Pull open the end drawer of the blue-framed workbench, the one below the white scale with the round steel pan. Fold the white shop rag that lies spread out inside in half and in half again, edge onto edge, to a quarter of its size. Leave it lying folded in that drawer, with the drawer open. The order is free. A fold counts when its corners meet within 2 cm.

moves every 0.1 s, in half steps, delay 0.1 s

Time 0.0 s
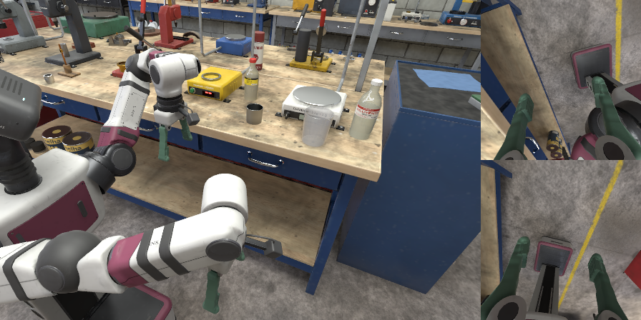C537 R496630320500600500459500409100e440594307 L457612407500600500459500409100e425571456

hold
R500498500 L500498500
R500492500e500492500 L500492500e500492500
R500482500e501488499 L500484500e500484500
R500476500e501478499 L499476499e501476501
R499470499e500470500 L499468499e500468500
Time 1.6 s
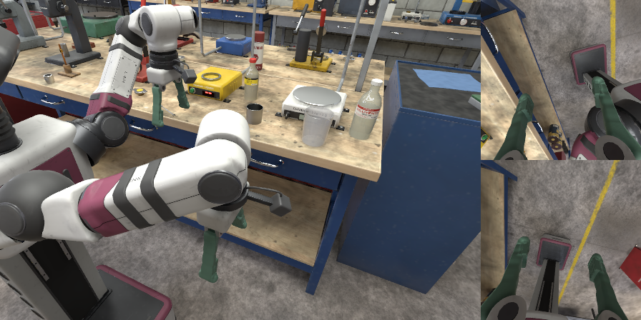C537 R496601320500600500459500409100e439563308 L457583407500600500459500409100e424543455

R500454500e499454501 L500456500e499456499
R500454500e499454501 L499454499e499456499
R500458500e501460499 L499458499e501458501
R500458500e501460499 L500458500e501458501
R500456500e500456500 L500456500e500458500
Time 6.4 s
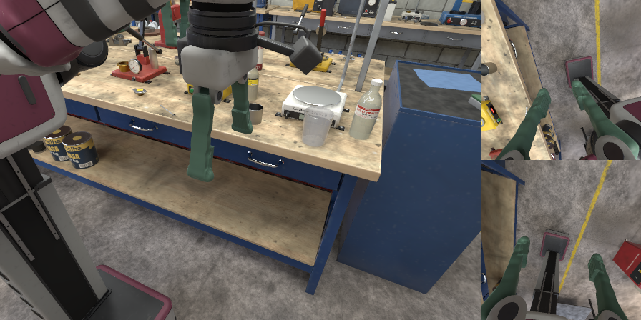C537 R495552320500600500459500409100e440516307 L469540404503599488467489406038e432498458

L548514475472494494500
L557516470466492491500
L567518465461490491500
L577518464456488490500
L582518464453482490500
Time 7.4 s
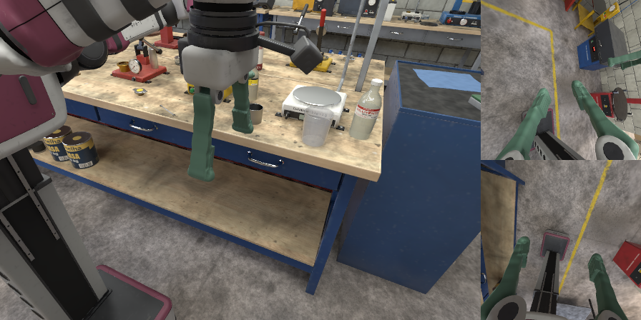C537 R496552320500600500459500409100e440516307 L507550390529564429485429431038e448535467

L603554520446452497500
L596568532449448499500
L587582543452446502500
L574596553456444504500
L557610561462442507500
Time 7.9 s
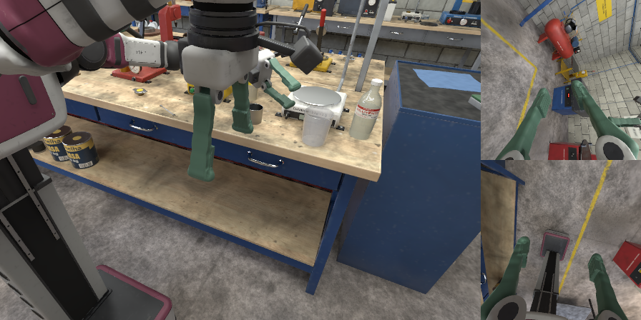C537 R496552320500600500459500409100e440516307 L536570398567523429508403476038e446573462

L539622563467442510500
L519628562472442511500
L504632561477444511500
L488630559487446510500
L475626555497450508500
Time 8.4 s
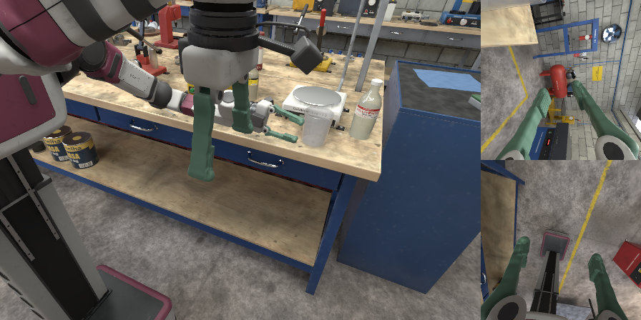C537 R496552320500600500459500409100e440516307 L543604415593516467520403511038e433597449

L465618551507454507500
L458602543515458507500
L454586536521464507500
L454572531521470507500
L460554522520476506500
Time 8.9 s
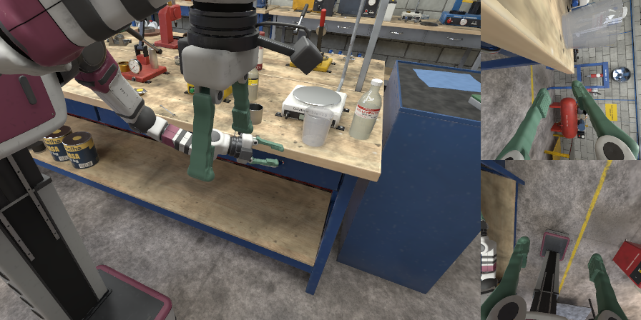C537 R496552320500600500459500409100e440516307 L532631426597522507522403508038e421608437

L467538515517484506500
L477526508511490503500
L489514503506494503500
L496504501
hold
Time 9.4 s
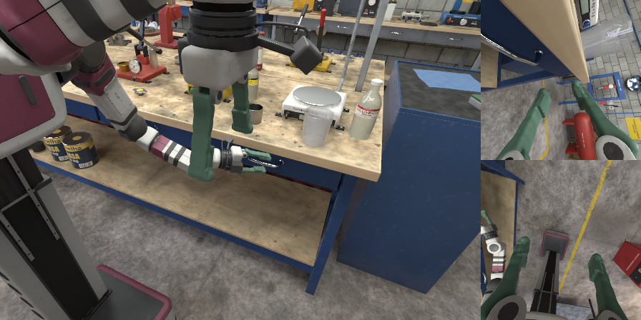C537 R496552320500600500459500409100e440516307 L525639429595524521525403500038e418610433

hold
hold
hold
L503500500
hold
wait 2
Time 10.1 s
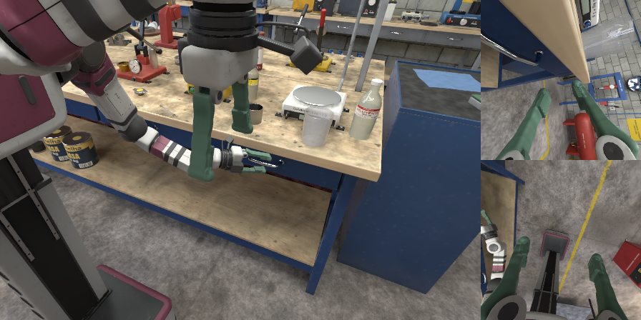C537 R496552320500600500459500409100e440516307 L526639429595524521525403500038e418610433

L493516507496478499500
L487530513490456498500
L482534510486450500500
L477532508487448501500
L476528510489448503500
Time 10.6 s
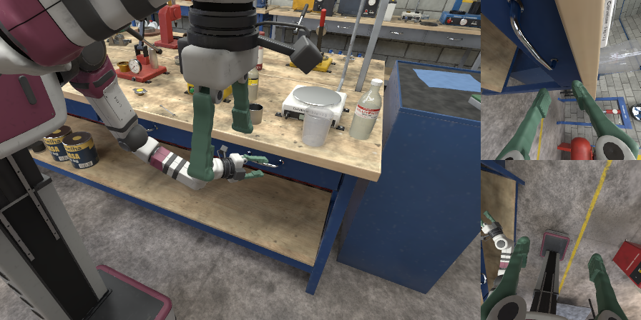C537 R496552320500600500459500409100e440516307 L522646432582527550521404517038e422613420

L474522508490448504500
L473516510493446504500
L474508508493450504500
L484502504496468501500
L493500501499488501500
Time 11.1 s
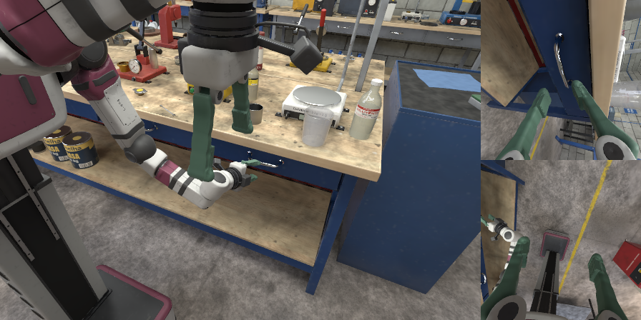C537 R496552320500600500459500409100e440516307 L516649434555533577513406531038e432612408

hold
hold
L510506521
L522512540
L526514550
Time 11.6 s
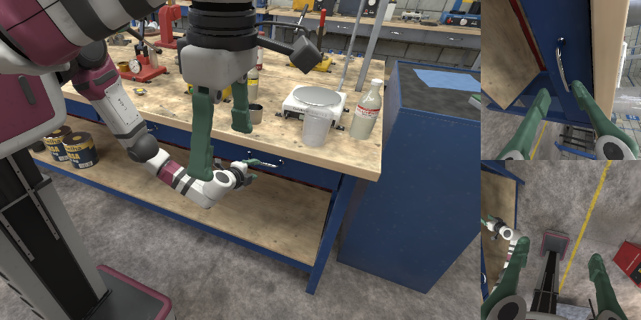C537 R495552320500600500459500409100e440516307 L518651439554533577513406531038e435611410

L525514548
L521512544
L517510537
L512510530
L511510523
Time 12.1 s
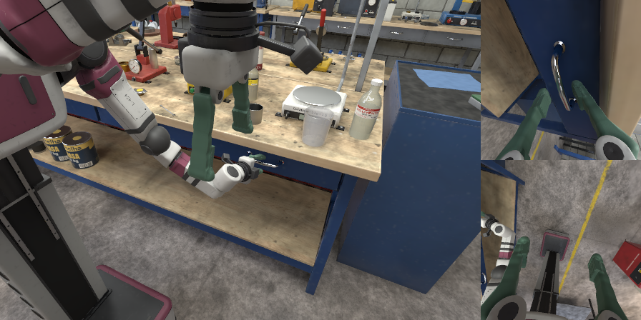C537 R496552320500600500459500409100e440516307 L523654449554533577513406531038e440609414

L507506513
hold
L500500500
hold
L500498500500500500462
hold
L500500500
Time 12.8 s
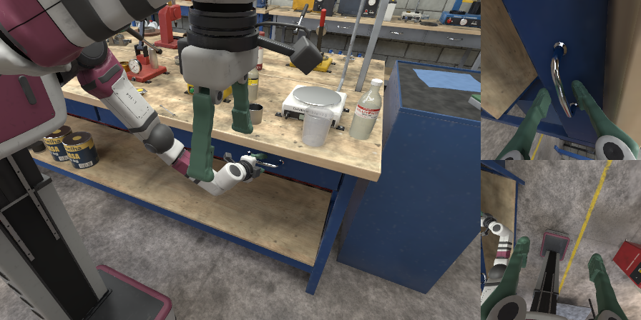C537 R496552320500600500459500409100e440516307 L525655452554533577514406531038e443607414

hold
hold
hold
hold
hold
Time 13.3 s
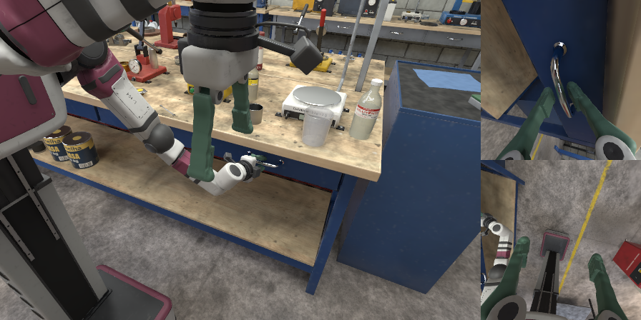C537 R496552320500600500459500409100e440516307 L525655452554534577514406531019e443607414

hold
hold
hold
hold
hold
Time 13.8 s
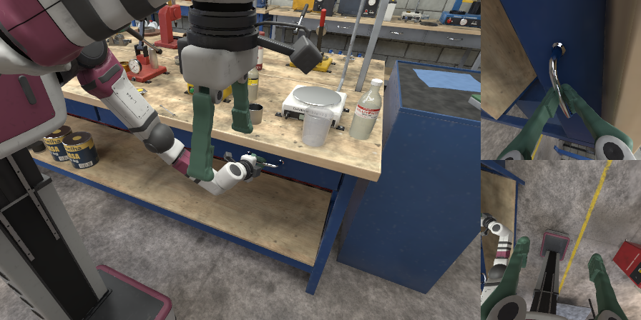C537 R496552320500600500459500409100e440516307 L525655452554533577513406531003e443607415

hold
L493504490499500501500
L486504474
L475504449494496508500
L460504422486488517500
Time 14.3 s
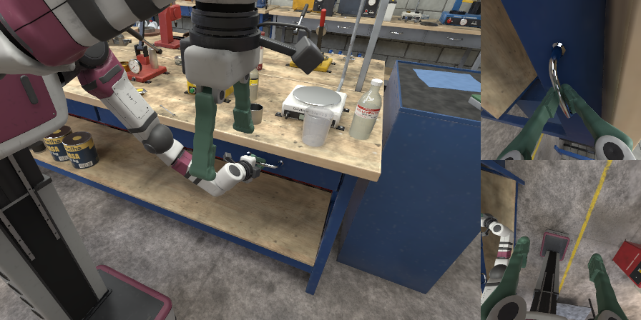C537 R496552321500600500459500409100e440516307 L523655449552536577515407533002e441608413

L450506403480482522500
L450506403479480524500
L453506409479478524500
L456504415479478524500
L456504415477478525500
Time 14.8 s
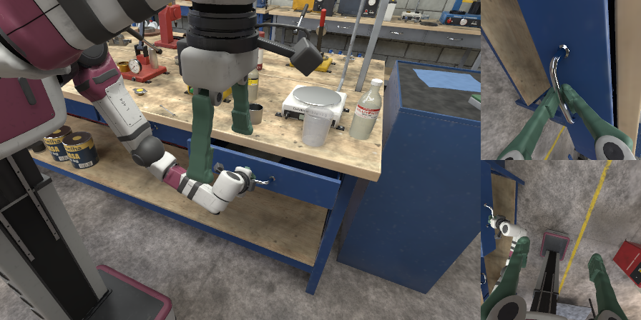C537 R496552320500600500459500409100e440517307 L512656426531557576526418551002e439610402

L454502410477480525500
L452502408478482527500
L452500408480482528500
L454498410481484529500
L456496412481486529500
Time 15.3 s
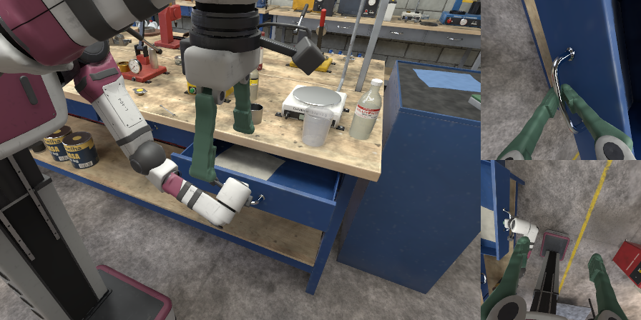C537 R496552320500600500459500409100e440516307 L500657402502576566534438571001e443606388

L456494412480486528500
L454492410481486527500
L457490413487490521500
L460488419
L463488422
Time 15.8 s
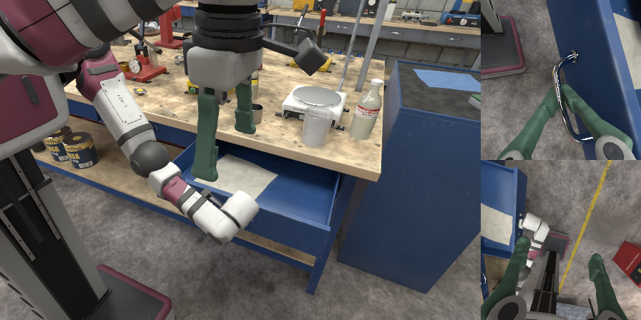C537 R497553320500600500459500409100e440516307 L489658380477582553537457582001e448598376

L464488423
L468488433
L475488449
L485488467500500500500
L493488484
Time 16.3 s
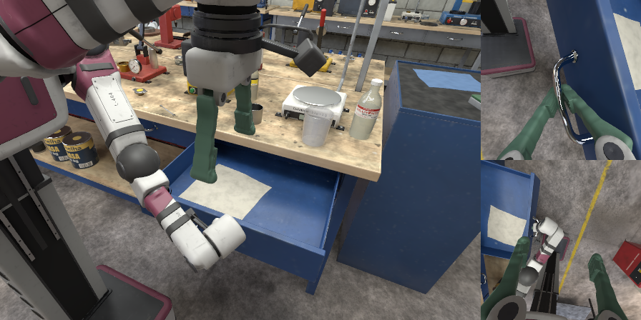C537 R496553320500600500459500409100e440516307 L482658363477582553537457582001e446593365

hold
L499488499
hold
L497498500
hold
hold
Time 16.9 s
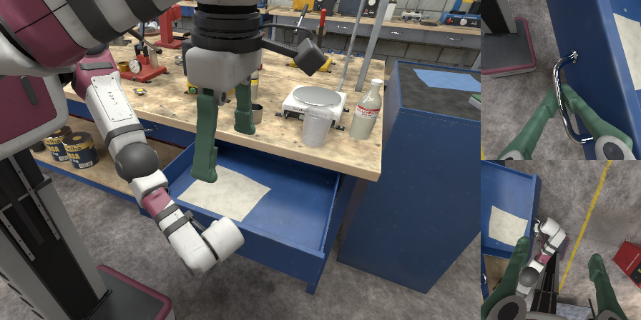C537 R496553320500600500459500409100e440516307 L481658362477582553537457582001e446591364

hold
hold
hold
hold
hold
L497498500500500500518
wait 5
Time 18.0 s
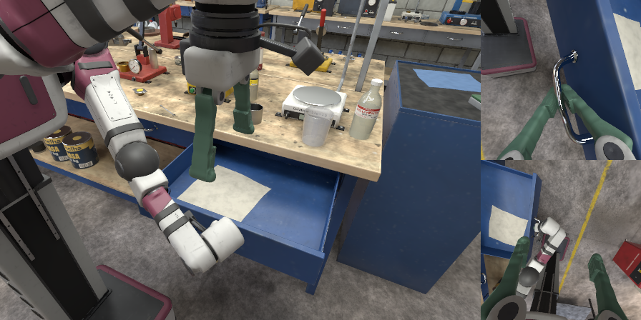C537 R496552320500600500459500409100e440516307 L481658362477582553537457582001e447591364

L500500500
hold
hold
hold
hold
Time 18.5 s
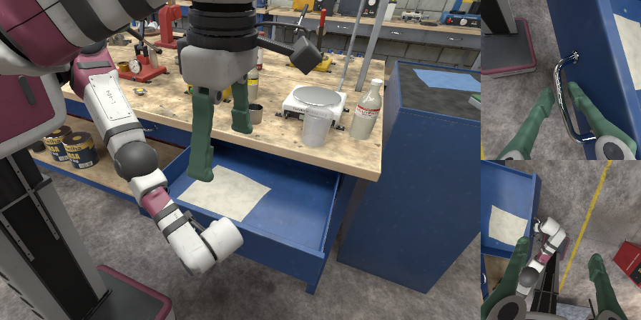C537 R496552320500600500459500409100e440516307 L481658362477582553537457582024e447590364

hold
L499498501
R500488500e500488500 L500488500e499490501
R500472500e500472500 L500474500e500472500
R500458500e497452503 L500460500e499462501
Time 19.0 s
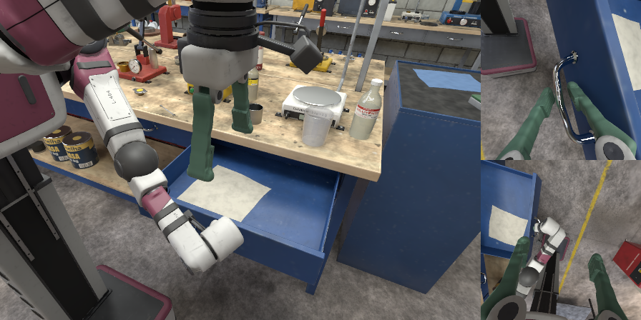C537 R496550320500600500459500409100e440513307 L481656362477582553537457582024e447588364

R499450501e493436510 L499448501e494466503
R499448501e493438507 L500444503e494464503
R497450503e497448503 L503442503e500458500
R497456503e500460500 L497456503e501456499
R501462499e503466497 L500462500e501456499
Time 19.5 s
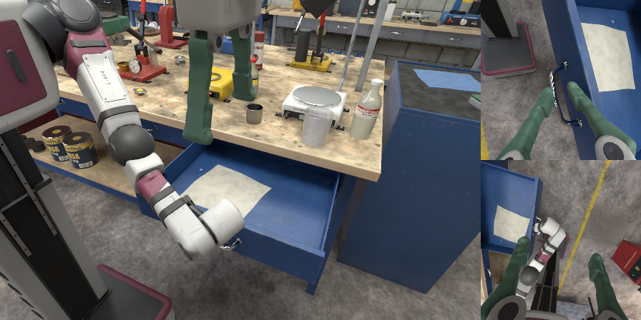C537 R495537320500600500459500409100e439498308 L481643362477582553537457582024e446577364

R503472497e509484492 L501472499e506454497
R501486499e509498492 L501486499e506468497
Re503502497 L500496500e501488499
R499500501
hold
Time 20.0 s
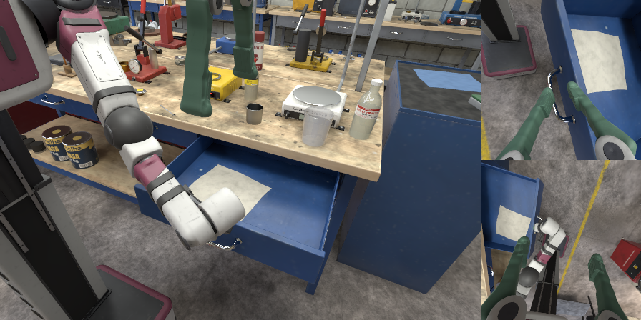C537 R496533320500600500459500409100e440496307 L481638362477582553537457582024e447571364

hold
L535486499493474484540
L571472501483448469540
L578472508481436466540
L568480518481434469540
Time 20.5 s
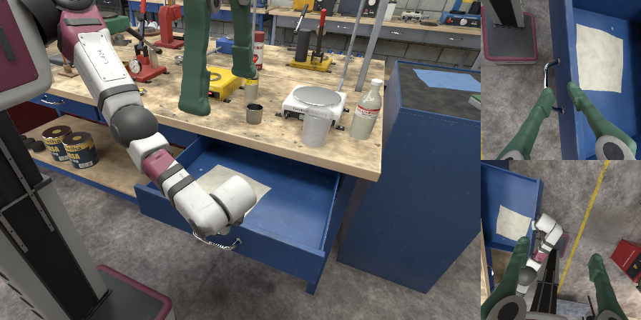C537 R496532320500600500459500409100e440496307 L491634362478589540509461591027e452571369

L558486525482434473540
L545490532482434476540
L533496540483432477540
L523502553485430481540
L512506564486430486535
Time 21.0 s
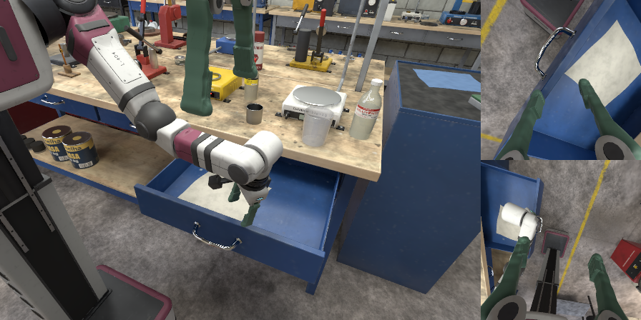C537 R496532320500600500459500409100e440496307 L504632371484598512443481580070e455578387

L503508572487428487500
L491508582490428490500
L479506587492428491500
L468504590496430493500
L459500590497432494500
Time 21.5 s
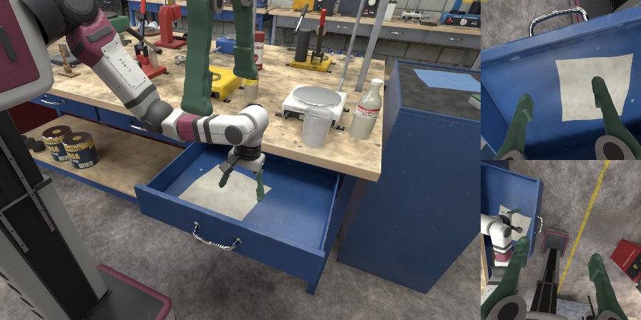C537 R496532320500600500459500409100e440496307 L502634393494600495404495527100e444587413

L452494589497434497500
L447488586500434500500
L441482580503436500500
L438476574503438500500
L436466571503436503500
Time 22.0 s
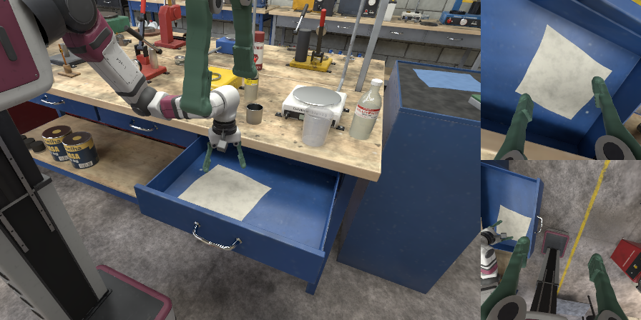C537 R496532320500600500459500409100e440496307 L487630416501600493406499465100e427585441

L433460566504434504500
L431452556507432504500
L436450546507434504500
L462468526504460504500
L489490508501486504500
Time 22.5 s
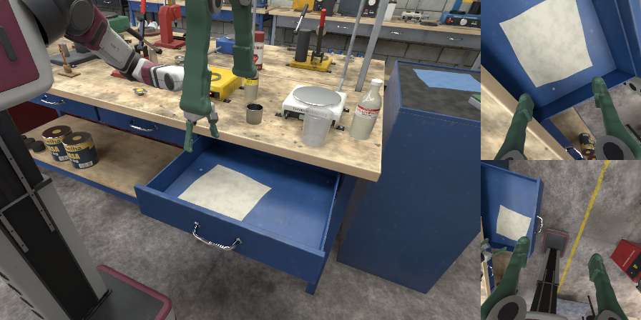C537 R495532320500600500459500409100e440496307 L469619431501600500442501418100e416565465

hold
hold
hold
hold
R497502500 L500502500
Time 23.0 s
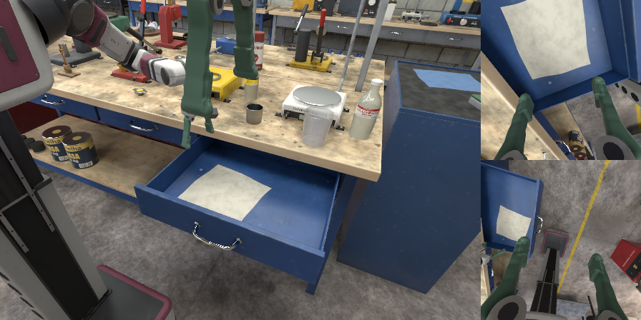C537 R496532320500600500459500409100e440496307 L469618432500600500444500417100e417565465

R499512499e501514499 L500512500e497516497
R501526499e499522501 L500524500e497526500
R500536500e501540499 L499536499e497538497
R500546500e504556496 L501546499e494552491
R500546500e503552497 L501548499e496552493
